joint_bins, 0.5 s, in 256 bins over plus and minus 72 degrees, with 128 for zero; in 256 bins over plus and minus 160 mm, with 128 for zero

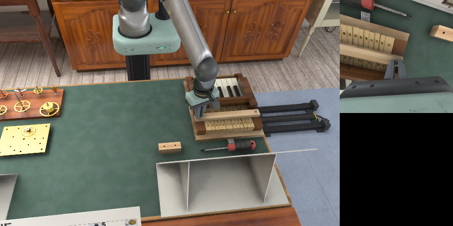R joints -13 44 12 89 -11 48 11, 576 217 72, -1 0 -100, 33 -94 -1, 8. Torso joints 495. Base. Camera 1243 6 891, -64 9 -76, 12 99 2

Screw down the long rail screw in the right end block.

109 127 100 128 154 127 223 0 128 128 128 128
